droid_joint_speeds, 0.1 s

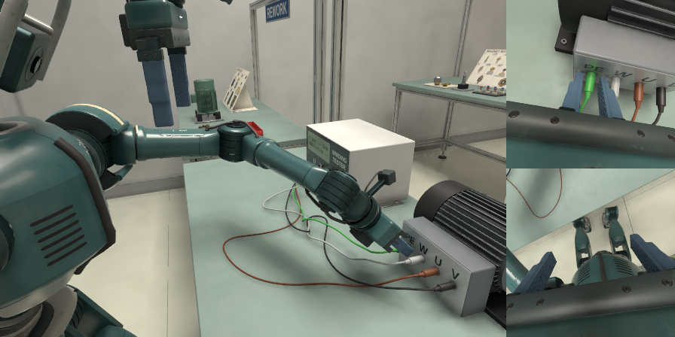R joints 148 13 -96 89 -33 98 -103, 288 5 392, 0 0 -100, 0 -100 0, 110. L joints 83 20 -92 74 -139 70 78, 676 116 60, 69 16 -71, 22 -98 -1, 22. Torso joints 355. Base. Camera 391 -424 469, -1 93 -38, 100 -2 -6

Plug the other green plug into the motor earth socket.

[0.00, 0.00, 0.00, 0.00, 0.00, 0.00, 0.00, 0.00, 0.02, 0.06, 0.01, 0.11, 0.01, 0.04, 0.02, 0.76, 0.000, 0.000, 0.000, 0.00]
